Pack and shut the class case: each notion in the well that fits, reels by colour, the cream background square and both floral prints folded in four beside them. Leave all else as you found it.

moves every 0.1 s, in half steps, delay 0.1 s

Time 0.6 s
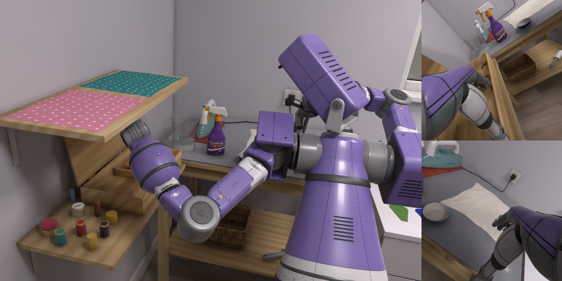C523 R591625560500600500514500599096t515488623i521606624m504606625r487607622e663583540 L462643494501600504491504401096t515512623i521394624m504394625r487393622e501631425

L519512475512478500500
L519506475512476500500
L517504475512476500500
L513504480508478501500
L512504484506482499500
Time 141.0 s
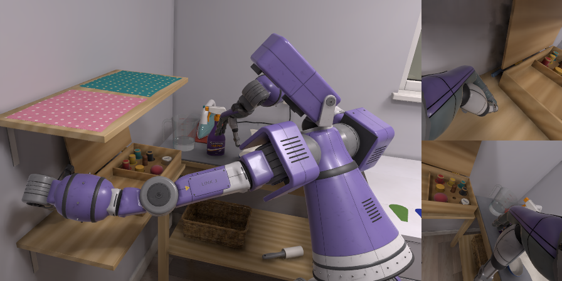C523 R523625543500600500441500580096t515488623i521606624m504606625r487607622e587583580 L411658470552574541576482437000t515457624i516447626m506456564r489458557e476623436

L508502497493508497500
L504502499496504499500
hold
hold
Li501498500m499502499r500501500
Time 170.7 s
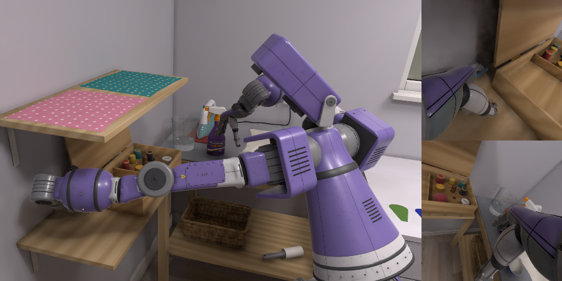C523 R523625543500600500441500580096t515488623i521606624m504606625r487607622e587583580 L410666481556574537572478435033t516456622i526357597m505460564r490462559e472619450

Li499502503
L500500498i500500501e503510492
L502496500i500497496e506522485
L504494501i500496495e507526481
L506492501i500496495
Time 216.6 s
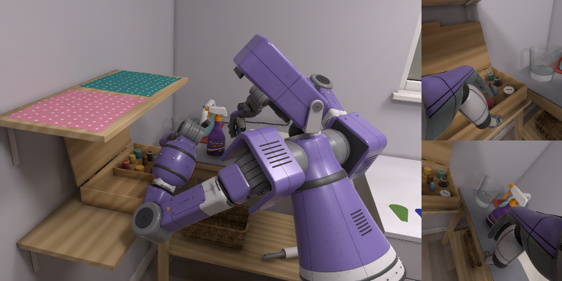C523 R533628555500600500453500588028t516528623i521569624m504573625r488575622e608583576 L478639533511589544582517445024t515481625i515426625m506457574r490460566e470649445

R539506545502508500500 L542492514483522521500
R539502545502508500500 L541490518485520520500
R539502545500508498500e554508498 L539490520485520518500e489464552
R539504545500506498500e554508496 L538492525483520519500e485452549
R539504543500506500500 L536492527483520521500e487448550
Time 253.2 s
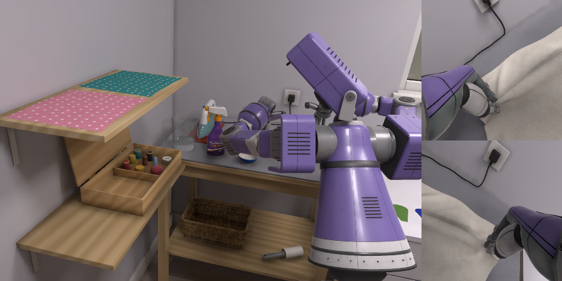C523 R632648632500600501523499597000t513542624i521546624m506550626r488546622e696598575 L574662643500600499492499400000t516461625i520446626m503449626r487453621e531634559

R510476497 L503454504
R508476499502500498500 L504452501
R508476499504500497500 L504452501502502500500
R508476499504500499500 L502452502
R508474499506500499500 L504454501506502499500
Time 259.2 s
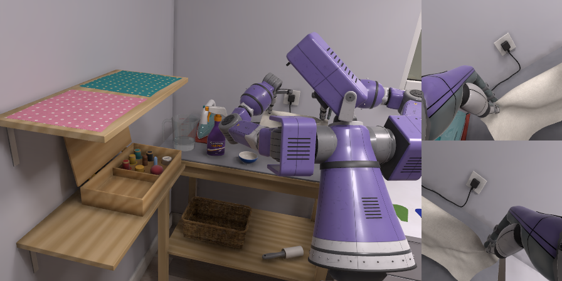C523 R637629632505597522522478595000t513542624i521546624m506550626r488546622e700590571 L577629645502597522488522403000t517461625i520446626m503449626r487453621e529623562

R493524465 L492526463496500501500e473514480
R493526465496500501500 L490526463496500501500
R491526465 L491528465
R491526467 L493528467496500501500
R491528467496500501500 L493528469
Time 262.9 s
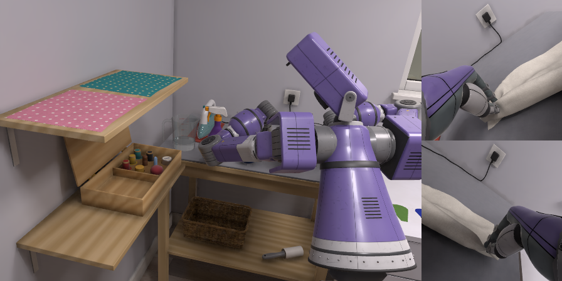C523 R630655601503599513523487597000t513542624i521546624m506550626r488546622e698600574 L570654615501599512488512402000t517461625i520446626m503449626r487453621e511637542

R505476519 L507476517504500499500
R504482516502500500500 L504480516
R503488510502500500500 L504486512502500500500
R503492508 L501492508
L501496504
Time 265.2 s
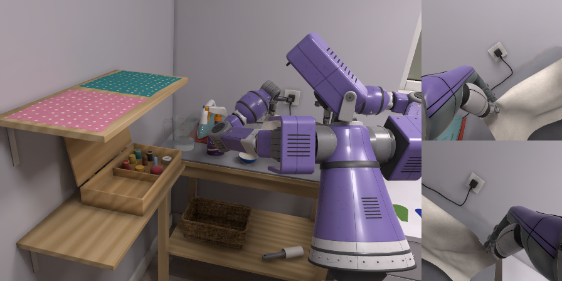C523 R639630623507595531521468592000t513542624i521546624m506550626r488546622e705591568 L579629636507595532478533408000t517461625i520446626m503449626r487453621e521628555

R521478547514498496500e513492490 L519480546516512496500
R521482549514496498500 L517482546516512496500
R521486549516496498500 L517484546516510496500
R521492547516498498500 L517490548514508496500
R519494548514498498500 L516496552513508494500
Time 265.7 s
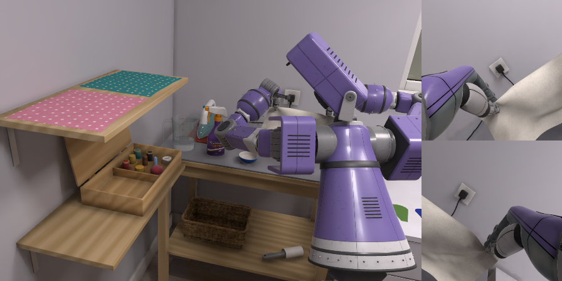C523 R645624636509590544517455588000t513542624i521546624m506550626r488546622e708591566 L585624649515589543470545416000t517461625i520446626m503449626r487453621e526628559

R519496550514498498500 L514498555513506494500
R517498550514498498500 L512500551514504496500
R512500543512498498500 L512498543512502496500
R509502535508498499500 L509500535508502497500
R506500525506498499500 L506498525506502497500
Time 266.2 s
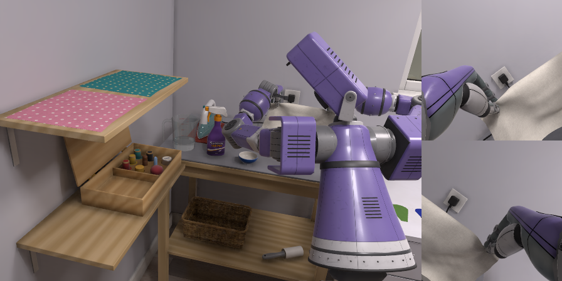C523 R650623649510584554515445582000t513542624i521546624m506550626r488546622e708594566 L589623662521583551468555423000t517461625i520446626m503449626r487453621e534628563

R504500516 L502498516
R503500508502500500500 L501498508
L500500502502500500500
hold
hold
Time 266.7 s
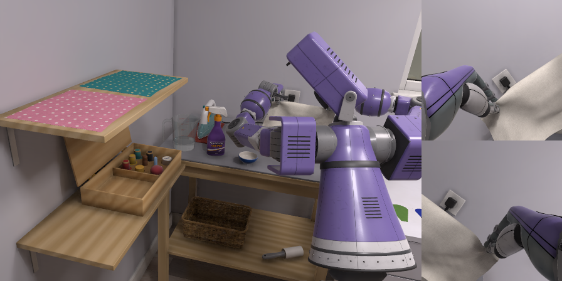C523 R651623653510582556514443581000t513542624i521546624m506550626r488546622e708595567 L590623667522582553468558425000t517461625i520446626m503449626r487453621e536627564

hold
hold
hold
hold
hold
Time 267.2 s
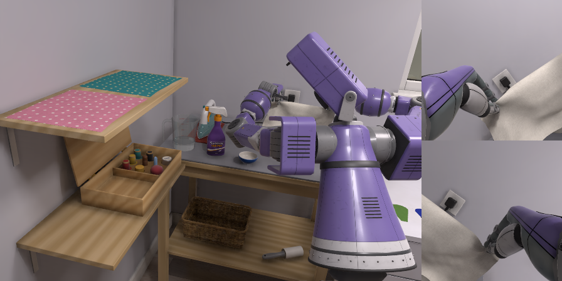C523 R651623653510582556514443581000t513542624i521546624m506550626r488546622e708595567 L590623667523581553468558425000t517461625i520446626m503449626r487453621e536627564

hold
hold
R492520471 L494520473
R484540444500500502500 L488540443498500500500
R481546428 L483546428e447544455
R481538428498500500500 L483538426496500501500
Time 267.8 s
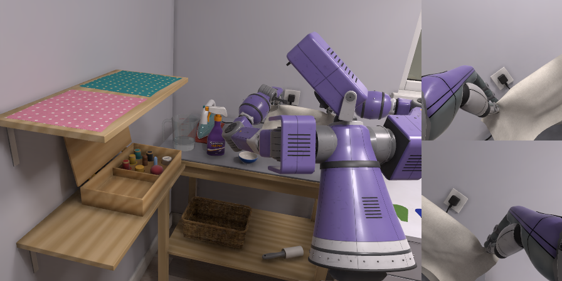C523 R649627647510582556514443581000t513542624i521546624m506550626r488546622e709597566 L589627661522582553468558425000t517461625i520446626m503449626r487453621e532632560

R483536426496500501500 L482536422494500503500
R483536424492500501500 L482534422492500503500
R483538424488500502500 L485536423488500504500
R483540428484500502500e495502505 L485542425484500504500
R484544432480500503500 L485546427481500507500
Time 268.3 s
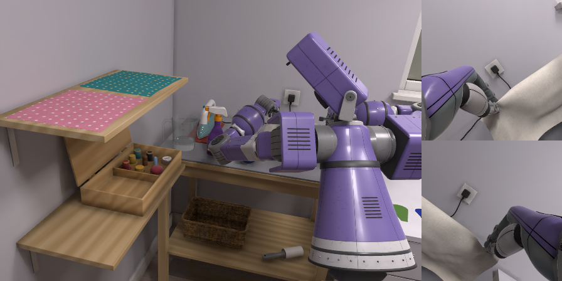C523 R644637627509585553515447583000t513542624i521546624m506550626r488546622e710600566 L584636641520585549467553422000t517461625i520446626m503449626r487453621e519640548

R487546437476500504500 L486546433479502509500
R488542449476500504500 L490542447479502509500
R492534463480500503500 L494536462481500507500
R495522477486500502500 L497524478485500506500
R496514486490500501500 L500514486490500503500
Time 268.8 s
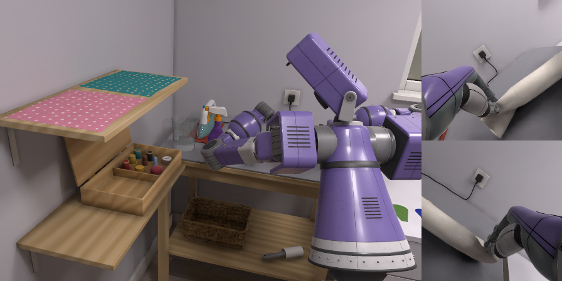C523 R641649611506593536516463592000t513543624i521546624m506551626r488546622e709602567 L581648625514593534464537414000t517461625i520446626m503449626r487453621e513641541

R497508494 L501506494e496492501
L500502498498500500500
hold
hold
hold
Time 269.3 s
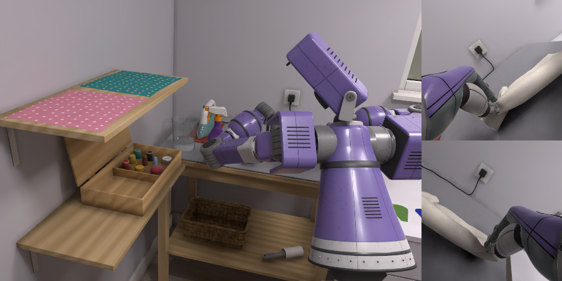C523 R640651610505595532516467593000t513543624i521546624m506551626r488546622e709603567 L580650623513595530464533413000t517461625i520446626m503449626r487453621e512640541

hold
R499502496498500500500 L500504498496500503500
R499506492494502501500 L497510494494498503500
R500512488490502501500 L497514490490494503500
R500518484486502500500 L494518487488492504500
R497522480484502502500 L495522482487490506500
R495524479484502502500 L493526481485490506500
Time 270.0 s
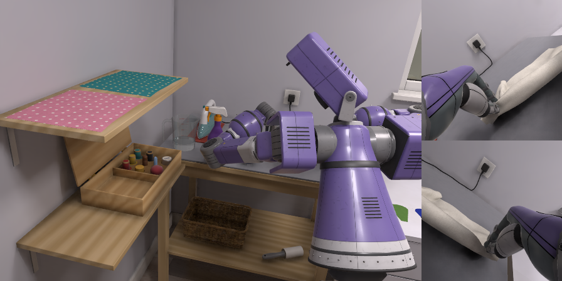C523 R640653607505597526517474595000t513543624i521546624m506551626r488546622e709603567 L579653621509597524466526410000t517461625i520446626m503449626r487453621e513640542

R496524476484502502500 L495526479485488506500
R496524474484502502500 L495526477484488504500
R494524475486502502500 L495526477486488504500
R495524477486502502500 L495528479486486504500
R495522481488502502500 L495524481488488504500
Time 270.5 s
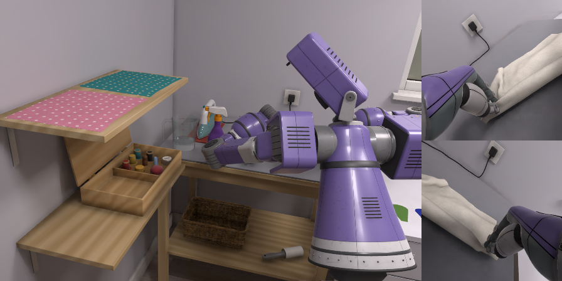C523 R639660600503599512520488597000t513543624i521546624m506551626r488546622e708605568 L578660614503599512475512404000t517461625i520446626m503449626r487453621e514641542

R498518484492502501500 L496518484492490501500
R498512486494500501500 L494512489494492501500
R497508492 L495508493496494501500
R497504496
hold
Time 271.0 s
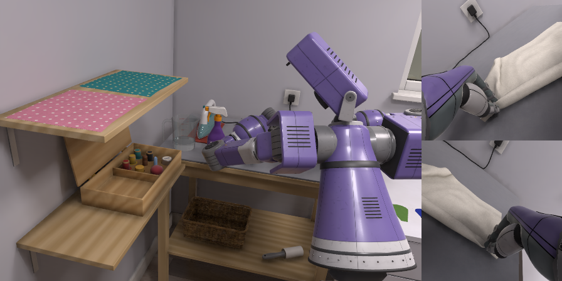C523 R638664596502600505521495598000t513543624i521546624m506551626r488546622e707607569 L576664610501600505484505401000t517461625i520446626m503449626r487453621e514643542

R500500500
hold
Rt506532483i497481490r500501500 Lt503461480i498524489
Rt504520490i499491495m498495495r499507501 Lt502474487i499514493m501503496r500494501
Rt502496499i500512502m498512500r499518501 Lt499499497i500492500m500488500r500486501
Rt502478501i500526502m498521500r500525500 Lt498519500i500483500m500480500r499478501
Rt502473503i499524501r500522500 Lt498523500i501481499m500483500r500479500
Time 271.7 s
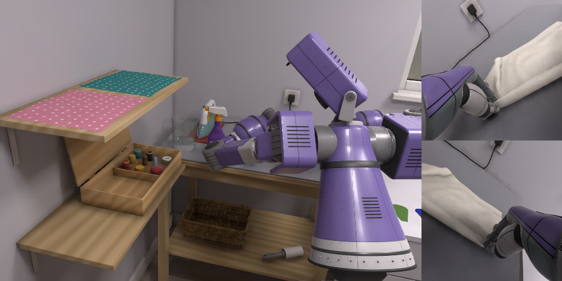C523 R638664596502600505521495598000t513545622i523549625m505553625r487554623e707607569 L576664610501600505484505401000t517459624i520444626m504446625r487447622e514643542

Rt501479502i499516500m500514500r501511499 Lt499522501i501485499m501486500r501487499
Ri499507499r501505499 Lt500508500i500494499r501493499
Lm500497500
Lt500499500
hold
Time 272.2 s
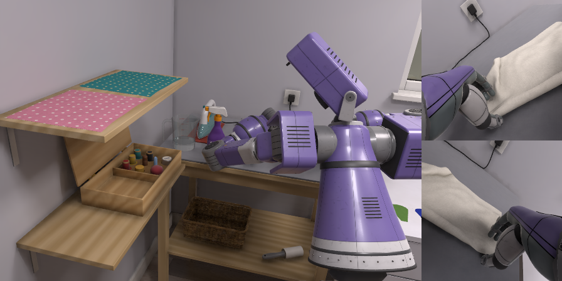C523 R638664596502600505521495598040t515519625i521574625m504574626r488575622e707607569 L576664610501600505484505401041t515482625i521425625m504425625r487426621e514643542

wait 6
L500498500
R500492500 L500492500
R500484500 L500484500
R502474500 L500474500
R500466500 L500468500
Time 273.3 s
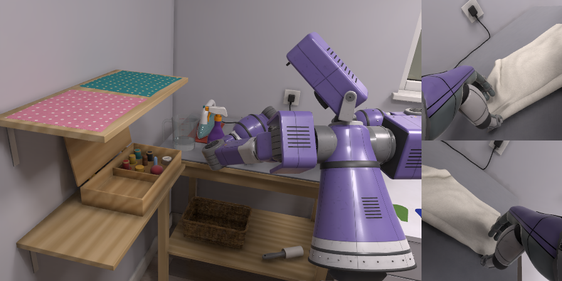C523 R638662596502600505521495598041t515519625i521574625m504575626r488575622e707606569 L576662610501600505484505401040t515481624i521425625m504426625r487425621e514642542

R500460502 L500462502
R501456506500498500500e505472495 L503456504500498500500
R502454514500492500500e512470488 L506454511500492500500e512476527
R504454524500486502500e518474483 L509456519500488500500
R505460532500480502500 L512460527500486500500
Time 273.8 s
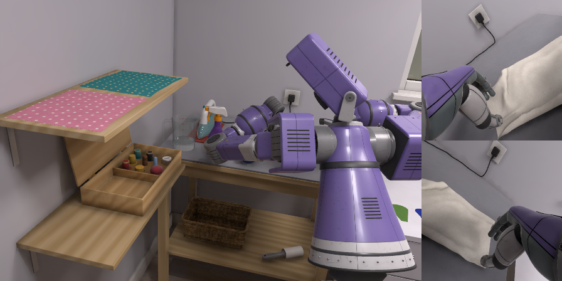C523 R638650598501600505517495598041t515519625i521574625m504575626r488575622e708600567 L577651612501600505488505401040t515481624i521425625m504426625r487425621e516638547

R505466536500478500500 L516466528500482500500
R503474534500480500500 L514472526500484500500
R504482528500484502500 L511482523500486500500
R503488522500488502500 L509488517500490500500
R502494514500492500500 L506492511502494502500
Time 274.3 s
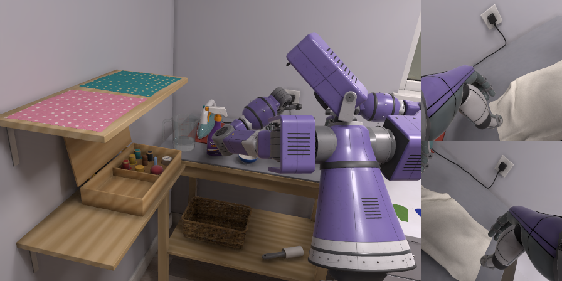C523 R639643606500600505500495600041t515519625i521574625m504575626r488575622e713597563 L580644618500600505501505400040t515481624i521425625m504426625r487425621e523633555

L503496506502496500500
R500500502 L500500502500498500500
hold
R500500500
Lt500503500i500497500m500497500r500497500
L498500500500496500500t500505500i500495500m500495500r500495500
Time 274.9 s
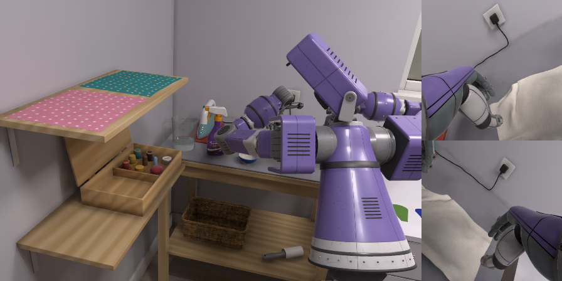C523 R639643607500600505497495600041t515519625i521574625m504575626r488575622e714598562 L581643619500600505504505400040t515481624i521425625m504426625r487425621e525632557

L500500500500490500500
L500502502500484500500
L500504502500478500500
L500506502498472500500
L500506502498468500500
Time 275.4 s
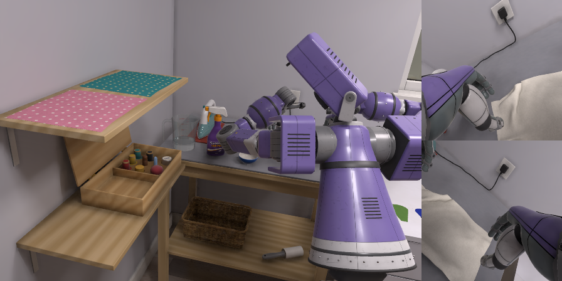C523 R639643607500600505497495600041t515519625i521574625m504575626r488575622e714598562 L581644620499600505517505402050t515486624i521421625m504421625r487420621e527632558

L501508504498468500500e522496511
L499510504500468500500e516486512
L499512504500468500500e512480512
L499516504498468500500e514480514
L503516504498468498500e514478514
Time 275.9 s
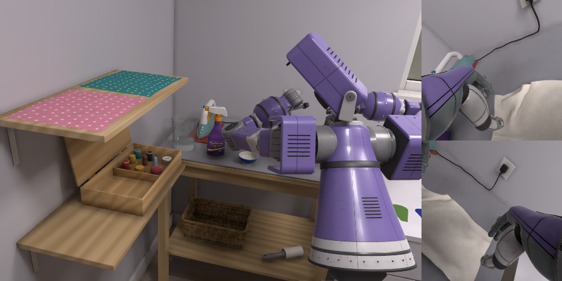C523 R639643607500600505497495600041t515519625i521574625m504575626r488575622e714597562 L580647621498600503546504411050t515486624i521421625m504421625r487420621e532630561

L505518503498468498500e514476514
L503518504500468498500e512468514
L501518504498468500500e510462513
L499520504498468498500e512464512
L501524504500468498500e514470512
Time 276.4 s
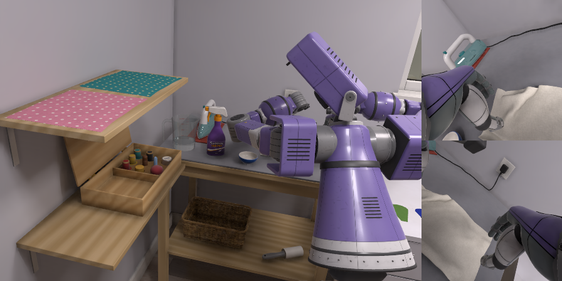C523 R639643607500600505497495600041t515519625i521574625m504575626r488575622e714597562 L581651622499600501570502429050t515486624i521421625m504421625r487420621e536623565

L498530502500468498500e518480512
L499532504498470498500e517490508
L501536504498480498500e515496506
L500542502500490500500e504498501
L498538500e500500500
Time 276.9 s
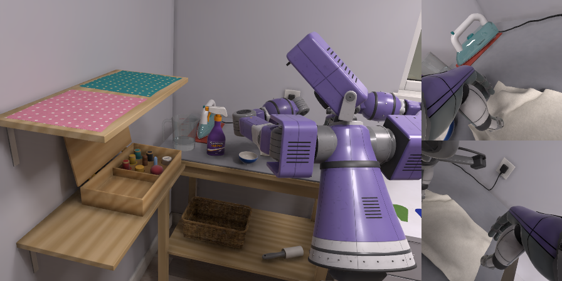C523 R639643607500600505497495600041t515519625i521574625m504575626r488575622e714597562 L581660623500600500585500448050t515486624i521421625m504421625r487420621e540618567

L498528498e496498499
L500518498e498494500
L500512500e498492500
hold
hold
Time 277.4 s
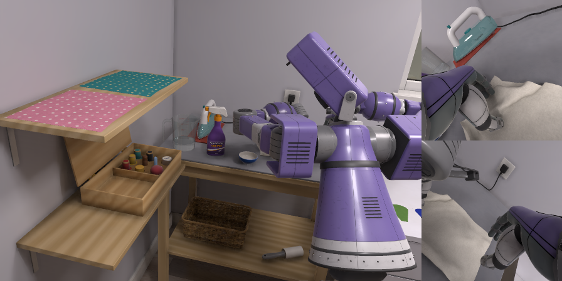C523 R639643607500600505497495600041t515519625i521574625m504575626r488575622e714597562 L581666622500600500586500448050t515486624i521421625m504421625r487420621e540617567

hold
hold
L500502500
hold
L500502500
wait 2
Lt500493500i500505500m500505500r500505500
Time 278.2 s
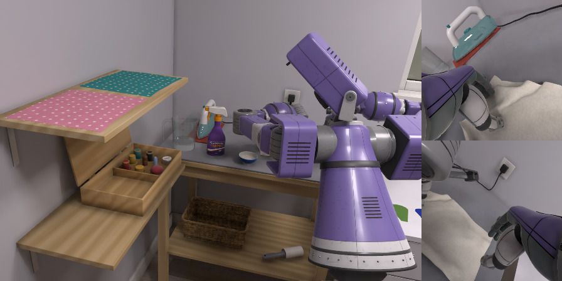C523 R639643607500600505497495600041t515519625i521574625m504575626r488575622e714597562 L581667622500600500586500448050t515486624i521421625m504421625r487420621e540617567

hold
Li500505500m500505500r500505500
Lt500495500i500505500m500505500r500505500
Lt500496500i500504500m500505500r500505500
Lt500496500i500504500m500505500r500505500
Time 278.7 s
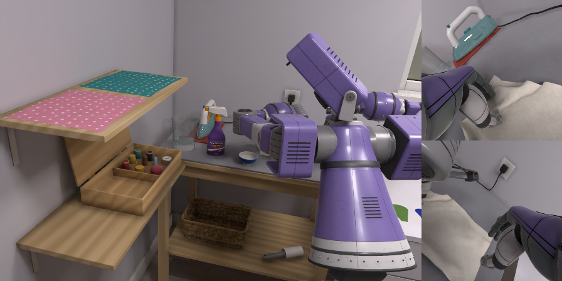C523 R639643607500600505497495600041t515519625i521574625m504575626r488575622e714597562 L581667622500600500586500448035t515478625i521428625m504428625r487427621e540617567

Lt500496500i500504500m500505500r500504500
L500502500t500495500i500504500m500505500r500504500
Lt500495500i500504500m500505500r500504500
L500502500t500495500i500504500m500505500r500504500
L500502500t500495500i500504500m500505500r500504500
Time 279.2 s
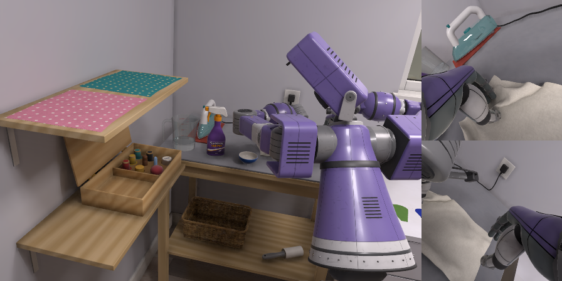C523 R639643607500600505497495600041t515519625i521574625m504575626r488575622e714597562 L581667622500600500586500448022t515471625i521434625m504436625r487434621e540617567

Lt500495500i500504500m500505500r500504500
L500502500t500495500i500504500m500505500r500504500
Lt500495500i500504500m500505500r500504500
Lt500495500i500504500m500505500r500504500
Lt500494500i500505500m500505500r500505500
